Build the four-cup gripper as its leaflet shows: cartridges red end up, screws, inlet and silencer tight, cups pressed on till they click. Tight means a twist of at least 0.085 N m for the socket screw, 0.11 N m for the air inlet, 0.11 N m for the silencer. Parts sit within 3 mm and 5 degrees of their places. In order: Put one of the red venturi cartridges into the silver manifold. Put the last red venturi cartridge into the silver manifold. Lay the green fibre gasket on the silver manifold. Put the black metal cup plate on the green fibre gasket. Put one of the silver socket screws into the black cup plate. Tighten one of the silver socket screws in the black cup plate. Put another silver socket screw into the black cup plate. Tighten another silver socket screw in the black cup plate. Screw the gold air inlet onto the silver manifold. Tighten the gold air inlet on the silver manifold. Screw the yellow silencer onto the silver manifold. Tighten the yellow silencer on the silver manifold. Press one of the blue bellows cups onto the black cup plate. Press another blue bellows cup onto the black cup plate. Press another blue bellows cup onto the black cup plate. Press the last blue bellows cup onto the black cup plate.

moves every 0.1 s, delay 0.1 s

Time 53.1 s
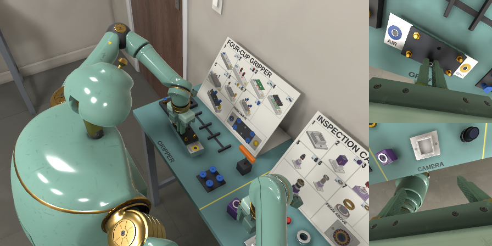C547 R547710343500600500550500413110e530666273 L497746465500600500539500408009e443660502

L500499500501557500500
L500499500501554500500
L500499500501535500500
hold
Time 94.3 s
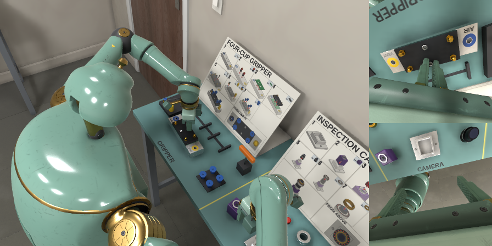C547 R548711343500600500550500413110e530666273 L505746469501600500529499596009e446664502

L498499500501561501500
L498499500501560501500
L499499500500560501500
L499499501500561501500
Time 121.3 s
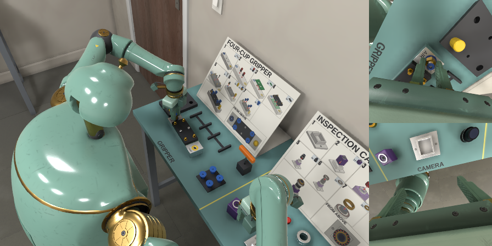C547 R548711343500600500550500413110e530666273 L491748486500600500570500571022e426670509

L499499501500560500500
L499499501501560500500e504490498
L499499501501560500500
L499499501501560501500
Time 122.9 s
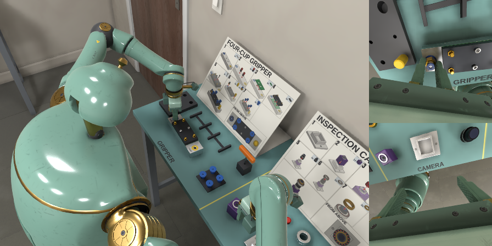C547 R547710343500600500550500413110e530666273 L491748487500600500509500400027e428663507

hold
L500497500
L500491500
L499490500500487500500e499495499
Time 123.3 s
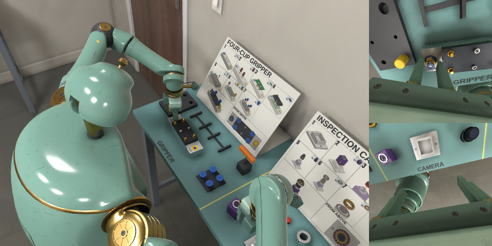C547 R547710343500600500550500413110e530666273 L491746487500600501509501400027e428662507

L499494500499464500500e498499500
L499498500499447500500e498504501
L499500500500440500500
L499500499500440499500
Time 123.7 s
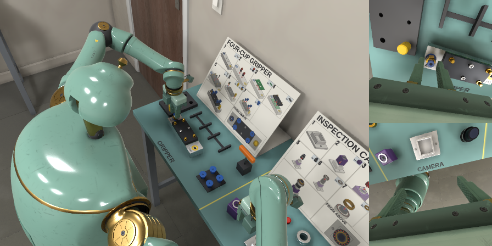C547 R547710343500600500550500413110e530666273 L491745487500600500576501435027e427663508

L500500499500440499500
L500499500500441499500
L500499500500440500500e499505501
L499500500499440500500
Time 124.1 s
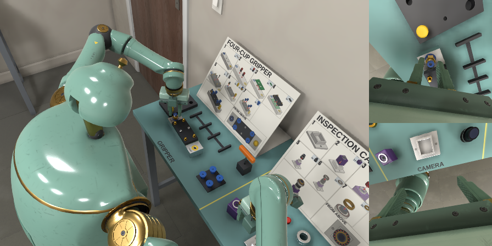C547 R547710343500600500550500413110e530666273 L491745487500600500599500516027e426666508

L500500500500440499500
L500500500500440499500
L500500500500440499500e498506501
L499500500499440500500
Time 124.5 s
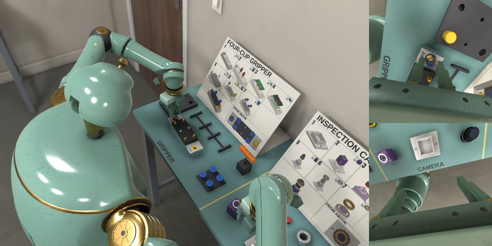C547 R547710343500600500550500413110e530667273 L491745487500600501560499580027e425669509

L500499500499441500500
L500499500500441500500
L500500500500440500500e500504500
L499500499500440500500
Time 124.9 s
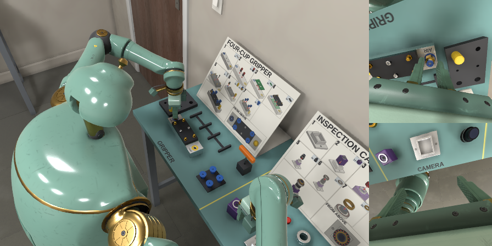C547 R547710343500600500550500413110e530666273 L491745487500600500478500597027e424672509

L500499499500440499500
L500500499500440499500
L500500500500441500500
L499500500500441500500
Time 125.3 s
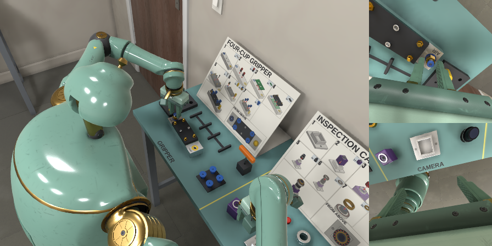C547 R547710343500600500550500413110e530666273 L491745487500600500411500546027e424675509

L499499500500440500500
L500499500500440500500e500505500
L500500500500439500500
L500503500500453500500
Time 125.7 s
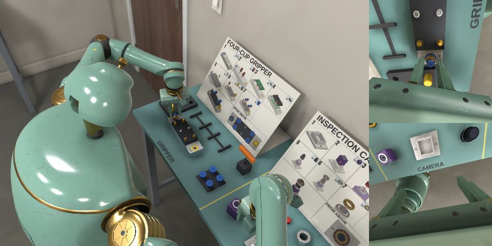C547 R547710343500600500550500413110e530666273 L491745487500600501408500461027e423678509

L499508500500476500500
L500509500
hold
L499501499500501500473
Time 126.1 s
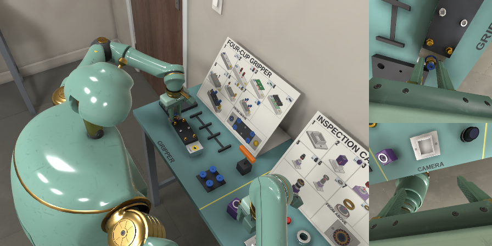C547 R547710343500600500550500413110e530666273 L491748487500600501418500442027e424680509

hold
hold
hold
L500500500500513500500
L500500500500536500500
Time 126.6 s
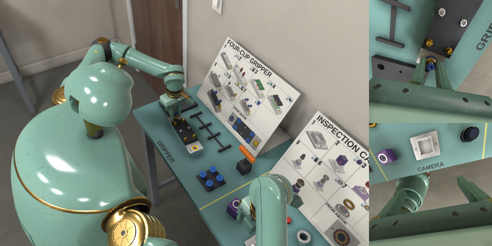C547 R547710343500600500550500413110e530666273 L491748487500600501417500444022e423680509

L499500500500553500500
L499500500500559500500e501490500
L499500500500560500500
L499500500500560500500
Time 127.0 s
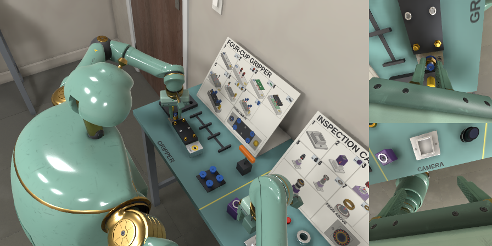C547 R547710343500600500550500413110e530666273 L491748487500600500404500527022e424676509

L499500500501560500500
L499500500501560500500
L499500500501560501500
L499500500500560501500e505490499
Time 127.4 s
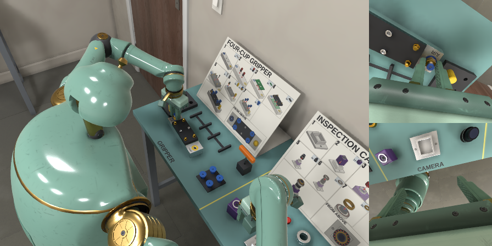C547 R547711343500600500550500413110e530666273 L491748487501600500449500586022e424674509

L499500500500560501500
L499500500501560500500
L499500500501560500500
L499500500501560500500
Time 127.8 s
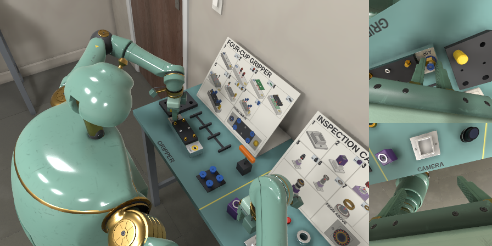C547 R547710343500600500550500413110e530666273 L491748487500600500533500595022e425670509

L499499500501560501500
L499499500501560501500e502489499
L499499500500560500500
L499499500500560500500
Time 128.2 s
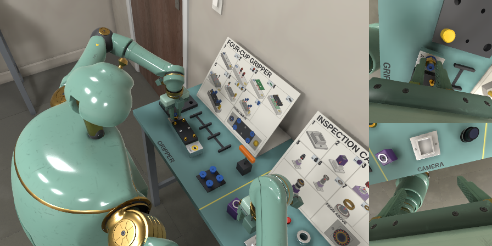C547 R548710343500600500550500413110e530666273 L491748487500600500593500536022e426667508

L499499500501560500500
L499499500501560500500
L499499500501560501500
L499499500501559501500
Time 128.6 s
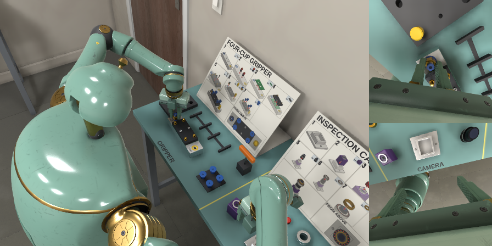C547 R548710343500600500550500413110e530666273 L491748487501600500587500451022e427665508

L499499500501560501500e503489498
L499499500501560501500
L499499500501547501500
L499499500501524501500
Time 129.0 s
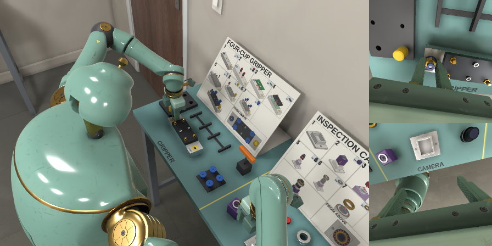C547 R547710343500600500550500413110e530666273 L491748487500600500521500402022e428662507

hold
hold
hold
L499499500500500500510
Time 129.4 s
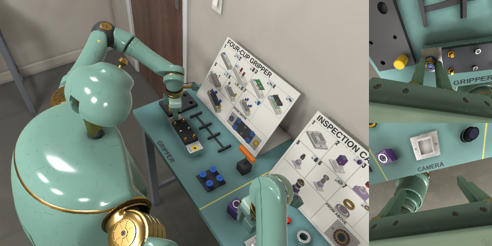C547 R547710343500600500550500413110e530666273 L491748487500600500509500400022e429662507

L499499500500500500505
hold
hold
L500497500
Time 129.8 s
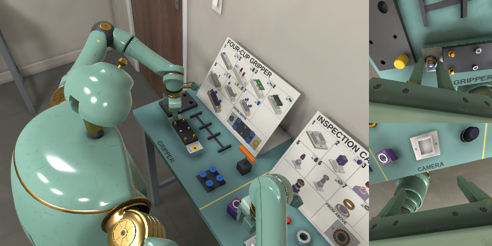C547 R547710343500600500550500413110e530666273 L491748487500600500509500400027e428662507

L499491500
L499489499500488500500
L500494499500467499500
L501499500500452500500
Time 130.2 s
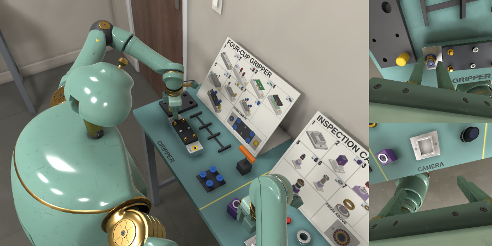C547 R547710343500600500550500413110e530666273 L491745487500600500521500402027e427661507

L500500501500446500500
L500499500500446500500
L499500500500446499500e498504501
L500500500499446499500
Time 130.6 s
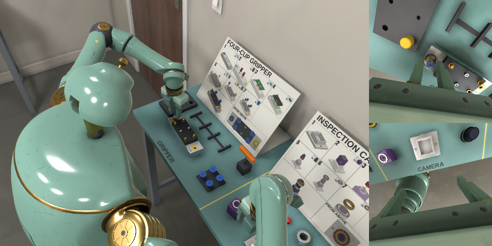C547 R547710343500600500550500413110e530666273 L491745487500600501583501444027e427663508

L500499500499446499500
L500499500500446500500
L499500500500446500500
L499500499500446500500
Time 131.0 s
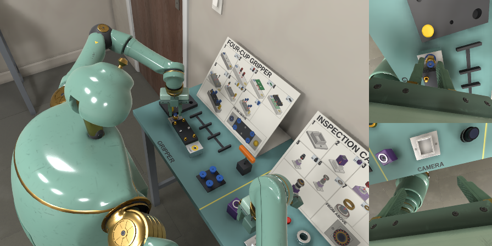C547 R547710343500600500550500413110e530666273 L491745487500600500598500520027e426666508

L500500500500447499500
L500500500500447499500e497503501
L500500500500446499500
L500499499500446500500
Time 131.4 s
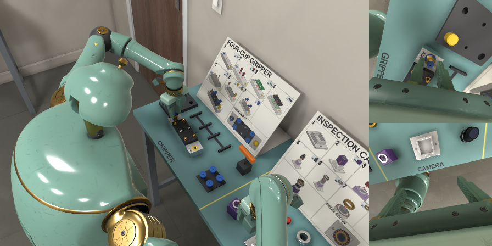C547 R547710343500600500550500413110e530666273 L491745487500600500556500583027e425668509

L499499499500446500500
L499502500500458500500
L499509500500479500500
L500510500
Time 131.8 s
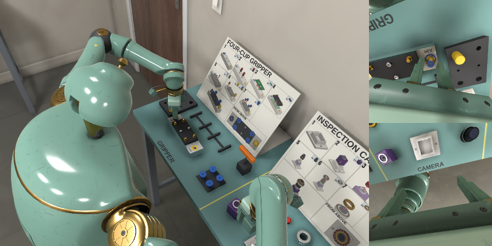C547 R547710343500600500550500413110e530666273 L491746487500600500492499600027e425671509

hold
L500500500500500499489
hold
L499500500
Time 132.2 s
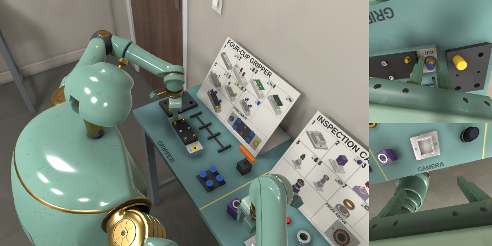C547 R547710343500600500550500413110e530666273 L491748487500600500491500600022e425672509

hold
L499500500500513500500
L499500500500536501500
L499500500500553501490
